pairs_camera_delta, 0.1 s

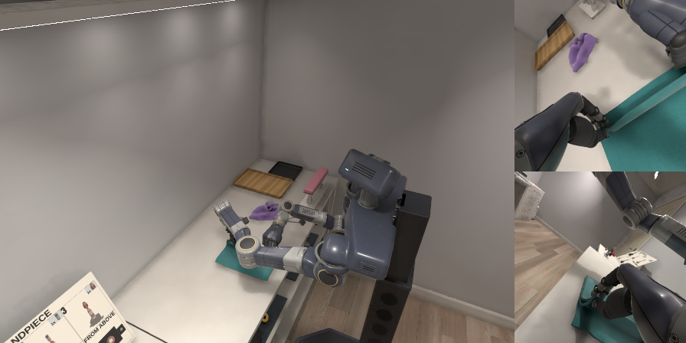R 66 382 1581, -21 97 10, -36 2 -93, 1, tips 14 36 125, 26 52 126, 7 52 126, -10 43 56, -22 42 51. L -114 333 1659, -12 94 31, -40 24 -88, 0, tips 14 -35 126, 24 -49 125, 6 -51 125, -10 -43 56, -22 -42 51. Base. Camera 1179, 2 -86 -51

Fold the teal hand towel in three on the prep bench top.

R: position x=+0 y=+6 z=+9 rotation rx=-0.7 ry=-0.2 rz=+0.1 grip=-1 thumb thumb_x=+2 thumb_y=+13 thumb_z=-4 index index_x=-3 index_y=-7 index_z=-2 middle middle_x=-1 middle_y=-6 middle_z=-3 ring ring_x=+0 ring_y=+0 ring_z=+0 little little_x=+0 little_y=+0 little_z=+0 | L: position x=+2 y=+5 z=+8 rotation rx=-0.3 ry=-0.1 rz=+0.4 grip=-1 thumb thumb_x=+2 thumb_y=-16 thumb_z=-5 index index_x=-2 index_y=+7 index_z=-2 middle middle_x=+0 middle_y=+5 middle_z=-3 ring ring_x=+0 ring_y=+0 ring_z=+0 little little_x=+0 little_y=+0 little_z=+0 | base forward=+0 left=+0 turn_left=+0.0
